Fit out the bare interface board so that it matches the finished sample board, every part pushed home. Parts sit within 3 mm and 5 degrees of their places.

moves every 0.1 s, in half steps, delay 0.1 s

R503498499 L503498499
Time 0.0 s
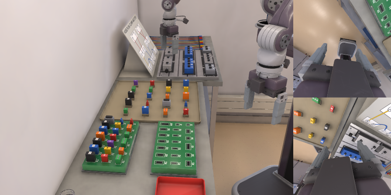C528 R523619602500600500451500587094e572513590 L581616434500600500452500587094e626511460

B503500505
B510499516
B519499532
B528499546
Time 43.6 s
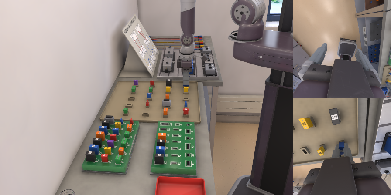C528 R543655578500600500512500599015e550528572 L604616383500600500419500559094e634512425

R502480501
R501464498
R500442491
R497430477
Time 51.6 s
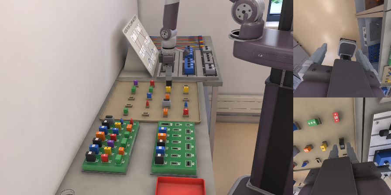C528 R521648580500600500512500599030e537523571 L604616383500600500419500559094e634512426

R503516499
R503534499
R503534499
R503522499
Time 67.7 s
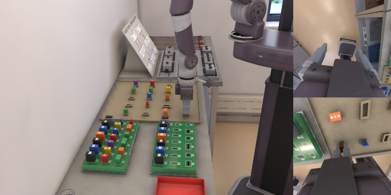C528 R534655508500600500511500599012e532528507 L604616383500600500419500559094e635513426

R502496501
R502480501
R502462496
R499448482
R492442464
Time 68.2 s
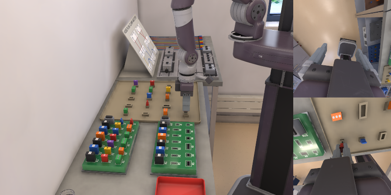C528 R534648506499600500511500599012e535521507 L604616383500600500419500559094e635513426

R488456435
R482476413e536486450 Le498500499
R476488402e530502448
R475492399e526510448
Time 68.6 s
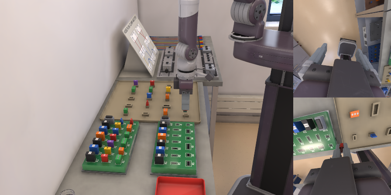C528 R531642492500600500511500599012e541516501 L605616383500600500419500559094e635513426

R479496401
R478498402
R476500403
R476502403
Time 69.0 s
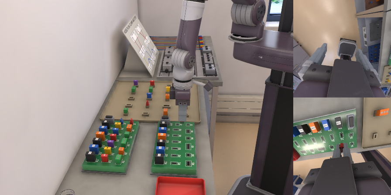C528 R526641470500600501511499599012e546519490 L605616383500600500419500559094e635513427

R475500401
R475498399
R475498399
R478502402
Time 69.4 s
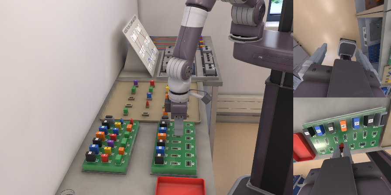C528 R521641449500600501511499599012e547526480 L605616383500600500419500559094e635513427

R479506410
R481512421
R487520446
R492522468
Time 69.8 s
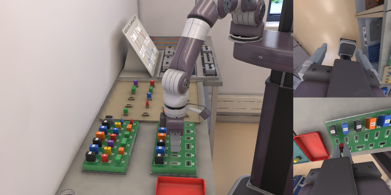C528 R516643430500600501511499599012e548539473 L605616383500600500419500559094e635513427

R495518487
R499510497
R502504501
hold
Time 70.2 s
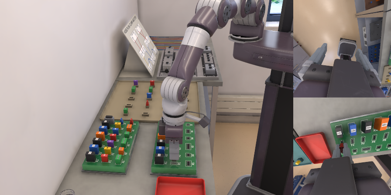C528 R516647427500600500511500599012e548545471 L605616383500600500419500559094e635513427

hold
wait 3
R500498504
hold
hold
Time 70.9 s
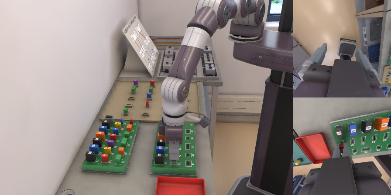C528 R515647427500600500511500599012e548546471 L605616383500600500419500559094e635513427

hold
R501502503
R501508503
R501516503
R501520503
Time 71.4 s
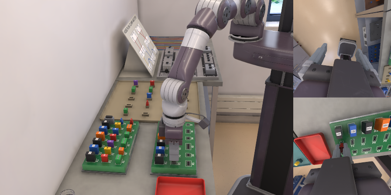C528 R515649428500600500511500599012e548546471 L605616383500600500419500559094e635513427

R501522503
R501524503
R501522503
hold
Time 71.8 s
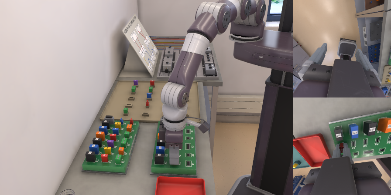C528 R516651427500600500511500599012e548550470 L605616383500600500419500559094e635513426

R500508504
R500502504
hold
hold
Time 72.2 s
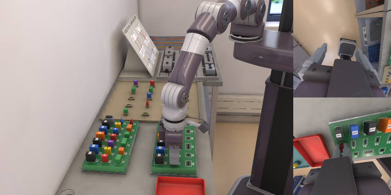C528 R516651427500600500511500599012e548550470 L605616383500600500419500559094e635513426

hold
hold
R501498503
hold
hold
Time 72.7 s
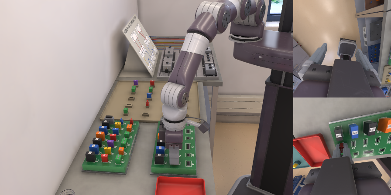C528 R516651427500600500511500599012e548549470 L605616383500600500419500559094e635513427

hold
R501498503500500500515
hold
hold
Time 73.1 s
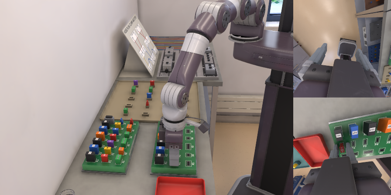C528 R516651427500600500511500599027e548549470 L605616383500600500419500559094e635513427

hold
hold
R501480503
R499458506
R505454533
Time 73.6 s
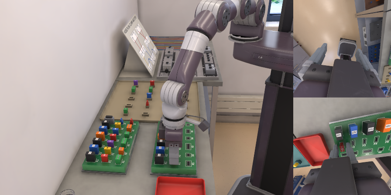C528 R515649428500600500511500599027e548548470 L605616383500600500419500559094e635513427

R512466567
R518480591
R522490602
R524496607
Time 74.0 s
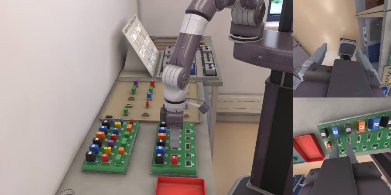C528 R518643445500600499511501599027e547530478 L605616383500600500419500559094e635513427

R525496610
R527496611
R525498610
R525498610
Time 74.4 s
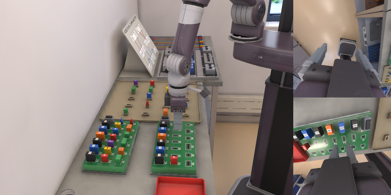C528 R522642465500600499511501599027e545523486 L605616383500600500419500559094e635513426

R524498612
R525498610
R525498610
R525498610
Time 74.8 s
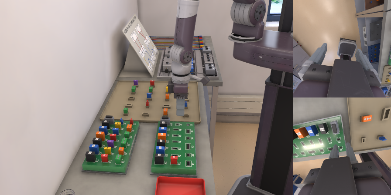C528 R527642492500600499511501599027e541517501 L605616383500600500419500559094e635513426

R525500606e470492561 Le498504499
R526502608e469496569
R526502608e475500581 Le498504499
R524500607
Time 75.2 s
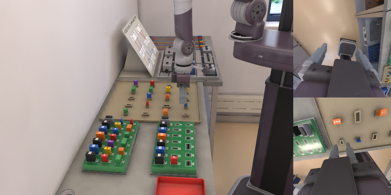C528 R531642512500600499511501599027e536515512 L605616383500600500419500559094e635513426

R526500608
R527500606
R524500607
R525504610
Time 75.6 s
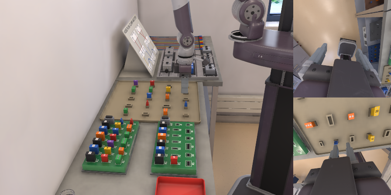C528 R536642536500600499511501599027e534515534 L604616383500600500419500559094e635513427

R523508609
R520514592
R515520568
R510520542
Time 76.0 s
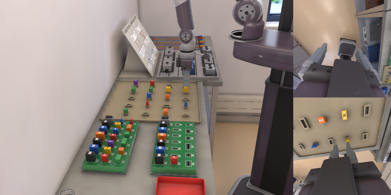C528 R540646558500600499511501599027e538519560 L605615384500600500419500559094e635513426

R505514518
R502508505
hold
hold
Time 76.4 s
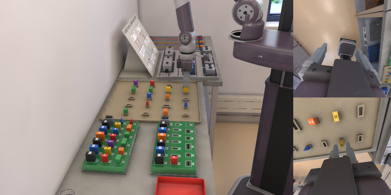C528 R541648561500600500511500599027e537521563 L604616383500600500419500559094e635513426

hold
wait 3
R503498499
hold
hold
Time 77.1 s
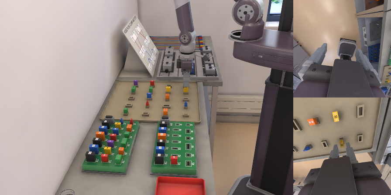C528 R541648560500600500511500599027e537521562 L604616383500600500419500559094e635513426

R504516502
R504534502
R502534501
R502524501
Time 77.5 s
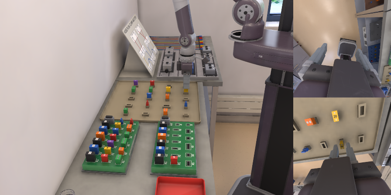C528 R541653561500600500511500599027e535527564 L604616383500600500419500559094e635513426

R502512501
hold
hold
R504498500499500502473
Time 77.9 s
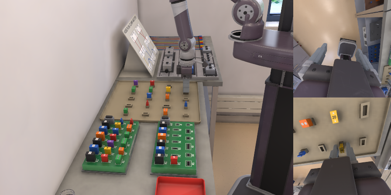C528 R541655561500600500511500599027e534529564 L604616383500600500419500559094e635513426

hold
R502498501
hold
R502496501
R502478501
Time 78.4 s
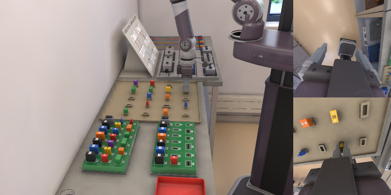C528 R541655561500600500511500599012e535529564 L604616383500600500419500559094e635513426

R501458498
R499438482
R496430461
R489448432
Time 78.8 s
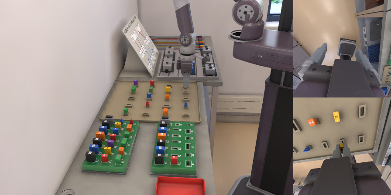C528 R540645558499600500511500599012e538516557 L604615384500600500419500559094e635513426

R481472406
R477488391
R478498389
R479502390
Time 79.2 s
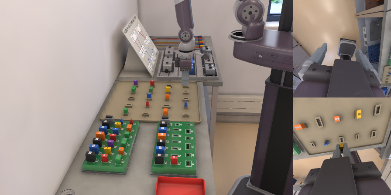C528 R536640540500600501511499599012e536513540 L604616383500600500419500559094e635513427

R480500392
R482498393
R483496391
R483496391
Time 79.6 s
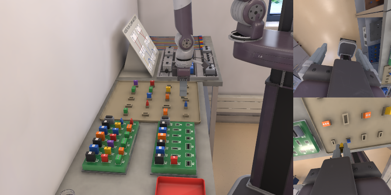C528 R532640513500600500511500599012e538513513 L604616383500600500419500559094e635513427

R479498390
R476498388500500500500
R477498391
R480500392
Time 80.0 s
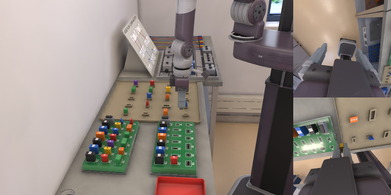C528 R527640490500600501511499599012e542515497 L604616383500600500419500559094e635513427

R481500391
R480500388
R480500388
R478500389
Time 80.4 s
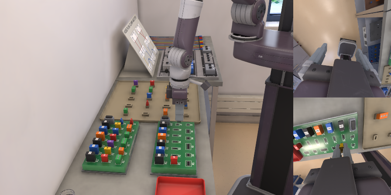C528 R523640466500600501512499599012e546521486 L605616383500600500419500559094e635513427

R476502393
R478510402
R481518415
R488526440
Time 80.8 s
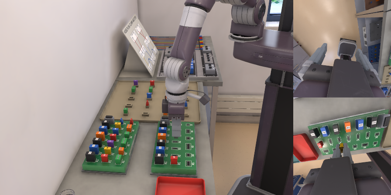C528 R519641446500600501512499599012e547529478 L605616383500600500419500559094e635513427

R495528467
R499522487
R502514496
hold
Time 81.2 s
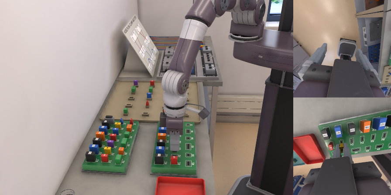C528 R517646437500600500511500599012e547538474 L605616383500600500419500559094e635513427

hold
hold
R503504503
R503510503
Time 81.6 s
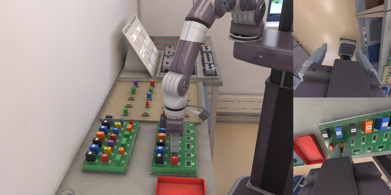C528 R517647437500600500511500599012e547538474 L605616383500600500419500559094e635513427

R501516503
R501518503
R501522503
R501524503
